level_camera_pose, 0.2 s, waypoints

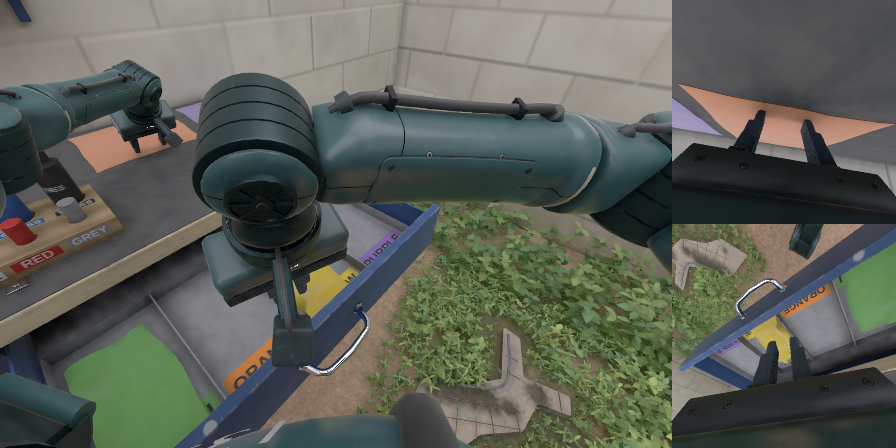R -55 272 199, -7 96 28, -89 7 -45, 17. L -459 314 658, -45 77 45, -71 -1 -71, 50. Base. Head 14 41. Camera 1174, 0 66 75, 100 0 0
R486568300493596528411507455017 L385579415455577545429499429050 B500500500 E500500

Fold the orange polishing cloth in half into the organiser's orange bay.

L385579414
